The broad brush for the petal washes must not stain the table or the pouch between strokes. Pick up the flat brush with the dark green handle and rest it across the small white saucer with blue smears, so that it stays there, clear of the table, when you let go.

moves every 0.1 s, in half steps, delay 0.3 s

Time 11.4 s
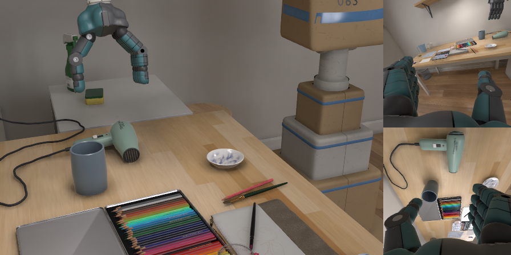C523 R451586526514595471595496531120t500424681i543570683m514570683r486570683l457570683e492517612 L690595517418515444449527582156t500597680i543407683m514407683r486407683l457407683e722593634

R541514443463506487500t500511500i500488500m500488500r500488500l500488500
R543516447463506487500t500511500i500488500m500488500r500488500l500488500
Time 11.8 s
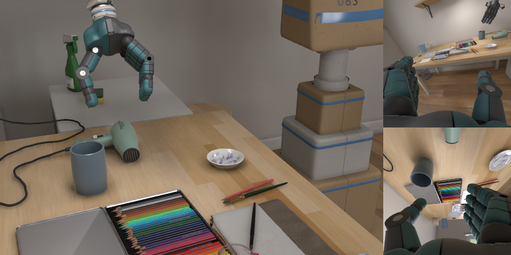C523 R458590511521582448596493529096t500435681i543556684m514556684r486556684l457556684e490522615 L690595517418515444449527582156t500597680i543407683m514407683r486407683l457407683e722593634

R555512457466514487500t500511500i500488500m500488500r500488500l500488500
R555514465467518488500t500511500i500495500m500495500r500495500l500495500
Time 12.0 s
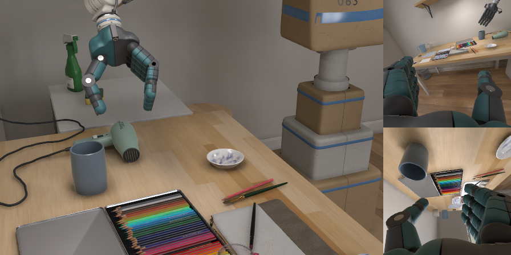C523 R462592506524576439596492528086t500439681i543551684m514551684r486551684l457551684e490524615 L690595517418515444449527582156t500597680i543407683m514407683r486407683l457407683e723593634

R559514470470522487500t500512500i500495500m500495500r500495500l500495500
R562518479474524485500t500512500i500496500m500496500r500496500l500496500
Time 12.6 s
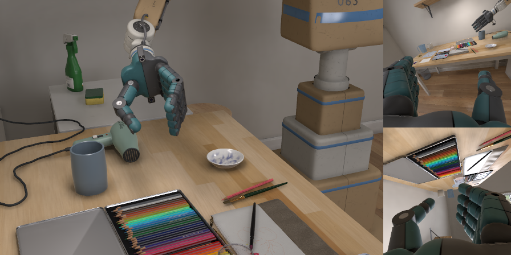C523 R479599492517548414598484510055t500456681i543537684m514537684r486537684l457537684e488531622 L690595517418515444449527582156t500597680i543407683m514407683r486407683l457407683e723593634

R567524526508534488500t500502500i500502500m500502500r500502500l500502500
R565524529514532490500
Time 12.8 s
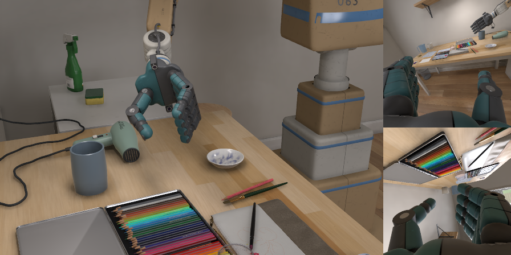C523 R486602490508544411598479498051t500458680i543535683m514535683r486535683l457535683e488535624 L690595517418515444449527582156t500597680i543407683m514407683r486407683l457407683e722593634

R565524529519530489500
R565522525522528488500
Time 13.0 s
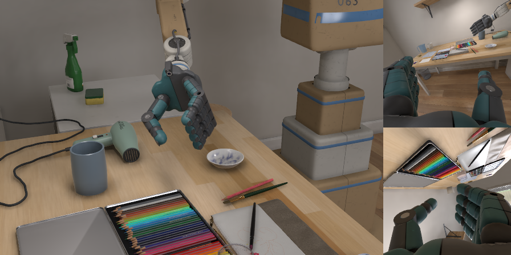C523 R492606491498545411595474485047t500461680i543534683m514534683r486534683l457534683e488539625 L690595517418515444449527582156t500597680i543407683m514407683r486407683l457407683e722593634

R564518519524526490500
R563512513525526488500
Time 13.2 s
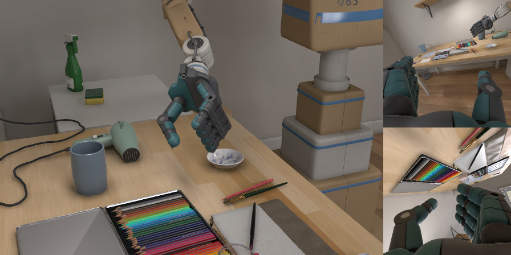C523 R499609494489550414592472472048t500461680i543535683m514535683r486535683l457535683e488542626 L690595517418515444449527582156t500597680i543407683m514407683r486407683l457407683e722593634

R565508507524526485500
R563506503524526485500
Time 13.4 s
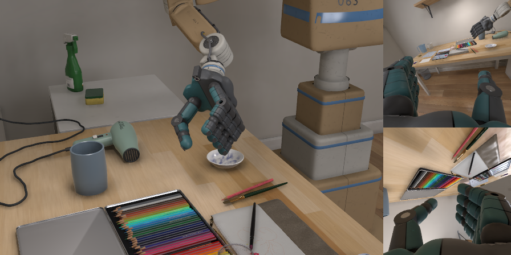C523 R506612496482557420587471460049t500461680i543536683m514536683r486536683l457536683e490548624 L690595517418515444449527582156t500597680i543407683m514407683r486407683l457407683e722593634

R562508498523526487500
R561508495523526487500
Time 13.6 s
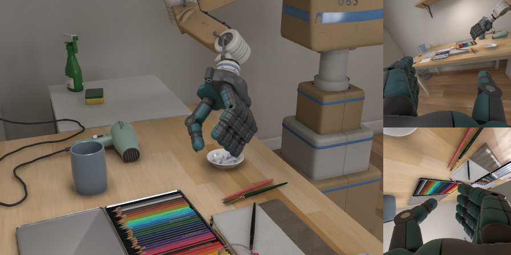C523 R513614497477565428581471449049t500461680i543536683m514536683r486536683l457536683e493555621 L690595517418515444449527582156t500597680i543407683m514407683r486407683l457407683e722593634

R561508495522526488500
R558508496521526490500
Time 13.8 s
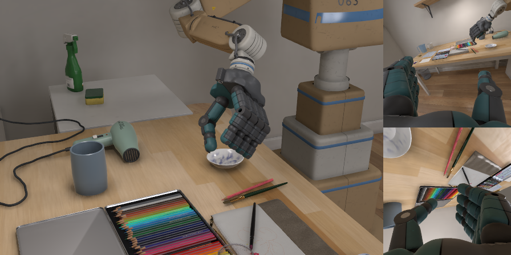C523 R519615497474573436574472438049t500461680i543536683m514536683r486536683l457536683e498563616 L690595517418515444449527582156t500597680i543407683m514407683r486407683l457407683e722593634

R553508497517522492500
R543506497514518497500
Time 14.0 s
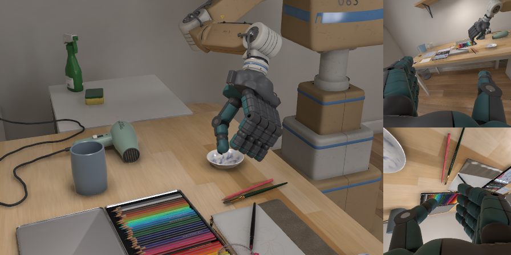C523 R526617497472579445566475429049t500461680i543536683m514536683r486536683l457536683e505571609 L690595517418515444449527582156t500597680i543407683m514407683r486407683l457407683e722594634

R532502500510514499500
R522500500504508501500
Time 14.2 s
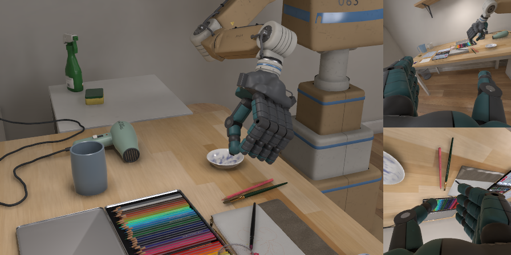C523 R532618496471584454558478422049t500461680i543536683m514536683r486536683l457536683e514578602 L690595517418515444449527582156t500597680i543407683m514407683r486407683l457407683e722594634

R511498502502504501500
hold
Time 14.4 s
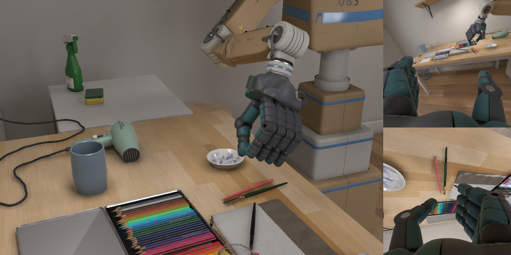C523 R536619496469586460553482417049t500461680i543536683m514536683r486536683l457536683e521581596 L690595517418515444449527582156t500597680i543407683m514407683r486407683l457407683e722594634

hold
hold
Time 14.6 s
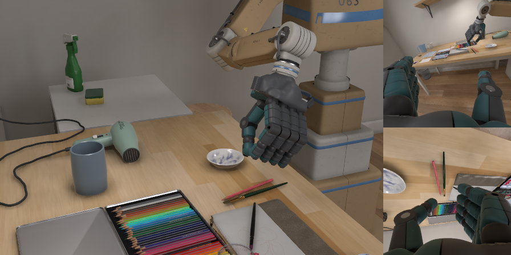C523 R538620496468587462551483416049t500461680i543536683m514536683r486536683l457536683e525583594 L690595517418515444449527582156t500597680i543407683m514407683r486407683l457407683e722594634

hold
R501494503
R499492504
R499492504
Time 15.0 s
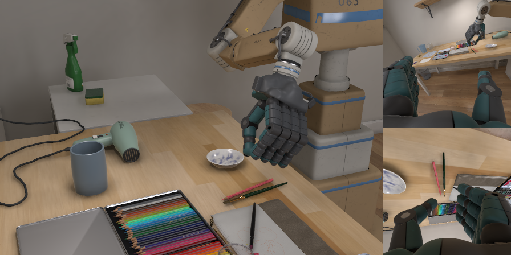C523 R538620496467587463551483416049t500461680i543536683m514536683r486536683l457536683e526584593 L690595517418515444449527582156t500597680i543407683m514407683r486407683l457407683e722594634

hold
hold
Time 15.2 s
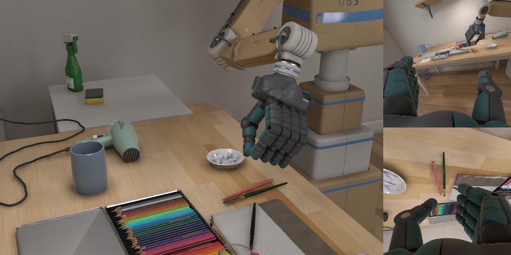C523 R538620496467587463551483416049t500461680i543536683m514536683r486536683l457536683e526584593 L690595517418515444449527582156t500597680i543407683m514407683r486407683l457407683e722594634

R495502497502500497500t500502500i500498500m500498500r500498500l500498500
R489508491507500493500t500507500i500493500m500493500r500493500l500493500
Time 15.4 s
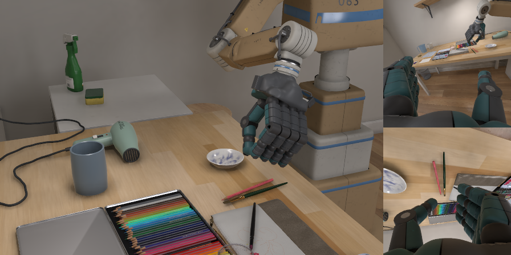C523 R538619496467587463551483416049t500461680i543536683m514536683r486536683l457536683e526583594 L690595517418515444449527582156t500597680i543407683m514407683r486407683l457407683e722594634

R484514484512500489500t500511500i500489500m500489500r500489500l500489500
R482520481516498487500t500511500i500489500m500489500r500489500l500489500
